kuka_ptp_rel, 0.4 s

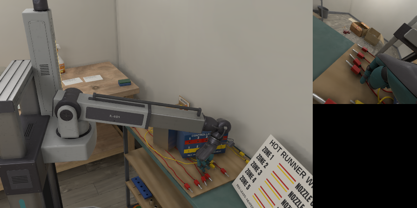R joints 5 80 235 -21 -109 155, 665 -137 879, 7 -10 -99, -94 -34 -3, 0, tips 0 57 114, 18 33 111, 8 54 124, -8 29 65, -17 31 57. Torso joints 704. Base. Camera 255 -1260 1884, 13 87 -48, 99 -14 1

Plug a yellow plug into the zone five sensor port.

; hold
